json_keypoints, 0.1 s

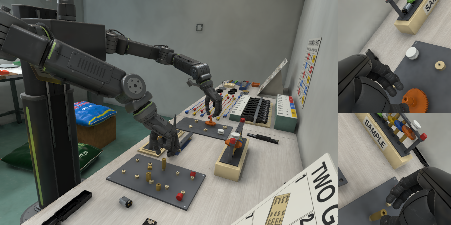R 591 -174 67, 0 0 -100, 94 35 0, 17, tips 13 24 104, 20 54 105, 6 54 105, -8 34 55, -18 33 50. L 614 259 60, 0 1 -100, -94 33 0, 19, tips 13 -24 104, 20 -55 105, 5 -55 105, -9 -34 55, -18 -33 50. Base. Camera 829 -677 377, -39 86 -33, 90 43 6
{"right": {"points": [590.8, -173.6, 187.4, 573.3, -180.4, 67.4, 608.4, -167.4, 67.4], "thumb": [13.1, 24.3, 104.5], "index": [20.0, 54.3, 104.9], "middle": [5.5, 54.4, 105.3], "ring": [-8.1, 33.6, 55.1], "little": [-17.6, 32.9, 49.7]}, "left": {"points": [613.9, 258.1, 180.2, 596.2, 265.4, 60.2, 632.5, 252.5, 60.2], "thumb": [12.8, -23.7, 104.5], "index": [20.2, -54.9, 105.0], "middle": [5.2, -54.9, 105.5], "ring": [-8.6, -33.8, 55.3], "little": [-18.2, -32.8, 50.1]}, "base": [0.0, 0.0, 0.000]}

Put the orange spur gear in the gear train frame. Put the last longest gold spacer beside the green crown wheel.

{"right": {"points": [590.7, -174.2, 175.7, 573.3, -181.0, 55.7, 608.5, -168.0, 55.7], "thumb": [13.1, 24.4, 104.5], "index": [20.5, 55.0, 104.9], "middle": [5.5, 54.9, 105.2], "ring": [-8.2, 33.5, 55.2], "little": [-17.5, 32.9, 49.7]}, "left": {"points": [613.6, 256.6, 166.3, 596.0, 263.9, 46.3, 632.2, 251.1, 46.4], "thumb": [12.6, -23.9, 104.4], "index": [19.8, -55.4, 105.2], "middle": [5.1, -55.3, 105.5], "ring": [-8.6, -33.1, 54.6], "little": [-18.1, -32.7, 50.1]}, "base": [0.0, -0.1, 0.000]}
